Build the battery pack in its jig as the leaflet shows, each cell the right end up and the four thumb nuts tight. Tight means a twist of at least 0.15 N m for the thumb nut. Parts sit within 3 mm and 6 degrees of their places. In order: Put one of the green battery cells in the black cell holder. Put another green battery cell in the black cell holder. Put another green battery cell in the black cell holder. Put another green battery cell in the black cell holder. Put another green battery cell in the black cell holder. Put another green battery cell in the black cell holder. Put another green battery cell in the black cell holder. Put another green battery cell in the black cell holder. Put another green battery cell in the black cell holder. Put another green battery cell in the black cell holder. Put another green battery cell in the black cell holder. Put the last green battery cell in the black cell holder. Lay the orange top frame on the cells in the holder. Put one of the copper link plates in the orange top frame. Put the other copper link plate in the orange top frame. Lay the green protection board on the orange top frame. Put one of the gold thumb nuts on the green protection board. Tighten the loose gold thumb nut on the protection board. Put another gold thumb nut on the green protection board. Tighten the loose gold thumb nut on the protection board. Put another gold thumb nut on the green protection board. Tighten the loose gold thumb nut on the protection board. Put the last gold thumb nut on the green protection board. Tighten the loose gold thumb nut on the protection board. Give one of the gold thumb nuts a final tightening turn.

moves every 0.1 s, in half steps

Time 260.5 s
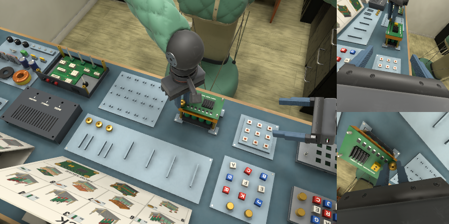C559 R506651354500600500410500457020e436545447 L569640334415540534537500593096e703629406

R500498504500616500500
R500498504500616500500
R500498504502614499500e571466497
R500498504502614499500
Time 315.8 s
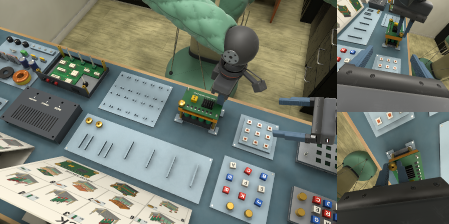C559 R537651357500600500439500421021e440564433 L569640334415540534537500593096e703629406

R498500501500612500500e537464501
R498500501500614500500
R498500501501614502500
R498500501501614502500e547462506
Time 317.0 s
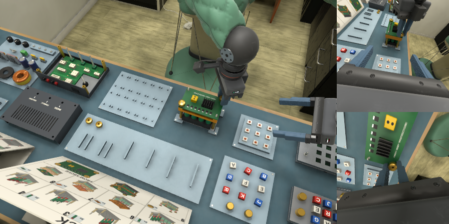C559 R538651357501600500495500600021e468533444 L569640334415540534537500593096e703629406

R497498503500614500500
R496498501500606500500
R496498501501568502500
R496498501501528502500
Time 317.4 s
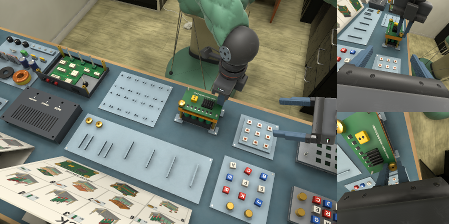C559 R538651357501600500552499585021e481526448 L569640334415540534537500593096e703629406

hold
hold
R496498501498500501515
R497498503498500501505
hold
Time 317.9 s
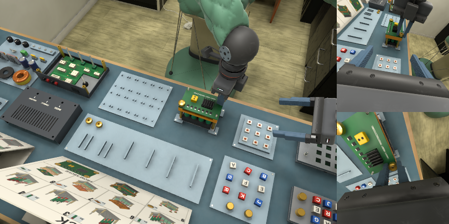C559 R538651357502600500553499585022e482526448 L569640334415540534537500593096e703629406

hold
hold
hold
hold
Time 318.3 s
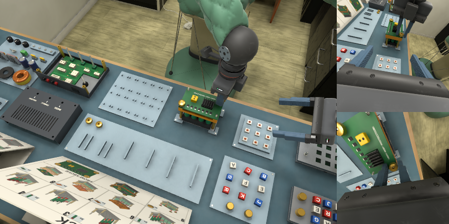C559 R538651357501600500553500585026e482526449 L569640334415540534537500593096e703629406

hold
hold
R499490503500454500500
R499484503500408500500
R496480501500388500500
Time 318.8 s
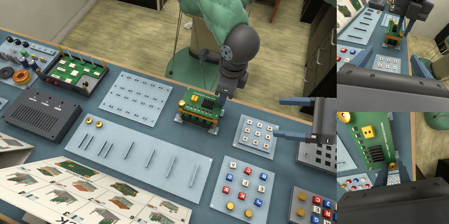C559 R538650357501600500525500597026e475528447 L569640334415540534537500593096e703629406

R498482501500386500500
R501488502500386500500e440556465
R501494502498386501500
R499496503498388501500
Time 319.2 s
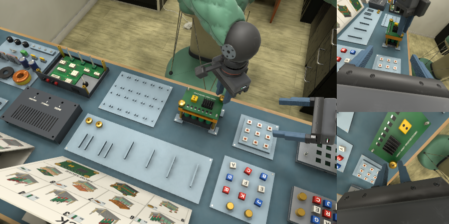C559 R538648357501600501445500584026e461537443 L569640334415540534537500593096e703629406

R499498503500388500500
R499498503500386500500
R498496501500388500500e464564471
R499496503500386500500
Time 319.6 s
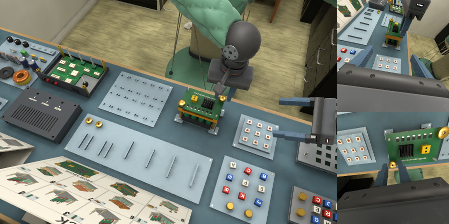C559 R537648357500600501402500517026e450548438 L569640334415540534537500593096e703629406

R501496504500388500500
R501498504499388498500e474562471
R501498504499386498500
R499498503500388500500
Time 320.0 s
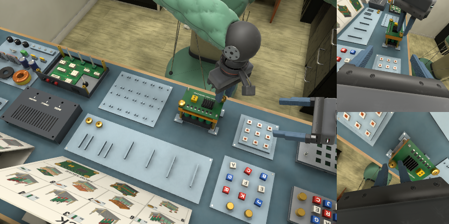C559 R537648357500600500420500440026e442558435 L569640334415540534537500593096e703629406

R500498504498388501500e485558476
R499498503498388501500
R499498503500386500500
R499498503500388500500e492554479
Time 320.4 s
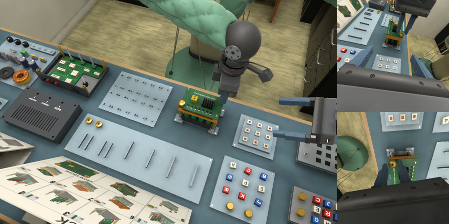C559 R537648357499600499489499401026e437568432 L569640334415540534537500593096e703629406

R501498502500386500500
R501496502500384500500
R499498503500386500500e497548482
R499496503500386500500
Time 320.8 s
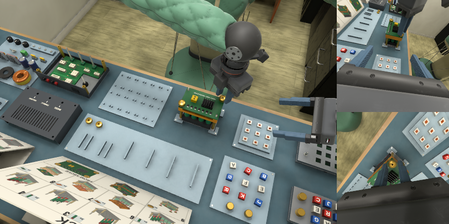C559 R537648356500600499566499425026e435577430 L569640334415540534537500593096e703629406

R500496504498388501500
R498498505500388500500e499542485
R497498503500386500500
R499496503500386500500
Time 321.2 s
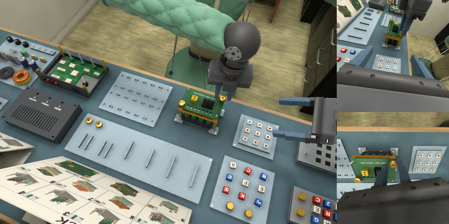C559 R537648356501600499600499496026e432584428 L569640334415540534537500593096e703629406

R501498502500386500500e506538487
R501498502498388501500
R501498502498394501500
R499504503500430500500
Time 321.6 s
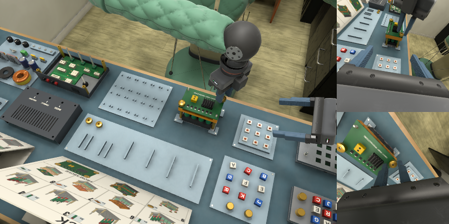C559 R538648356501600499573500569026e432590427 L569640334415540534537500593096e703629406

R499510503500472500500
R499512503
R499512503
hold
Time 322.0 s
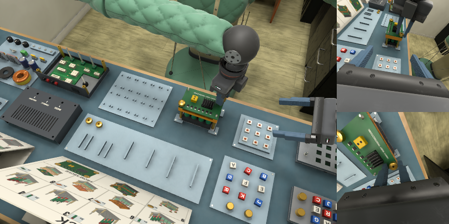C559 R538651356501600500563499577026e431592426 L569640334415540534537500593096e703629406

R499500503
hold
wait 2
R500496504500500500474
hold
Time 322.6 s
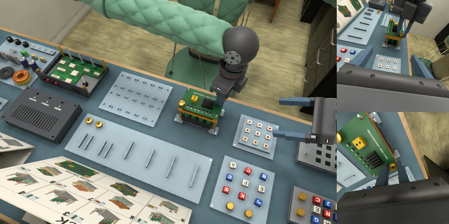C559 R538651357501600500564499577021e431592426 L569640334415540534537500593096e703629406

hold
hold
R499496503500508500500
R499496503500546500500e511494496
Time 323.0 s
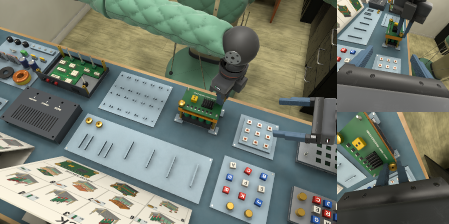C559 R538651357501600500568499574021e431592426 L569640334415540534537500593096e703629406

R499496503500588500500
R499496503500610500500
R499496503500612500500e514480497
R499496503500614500500
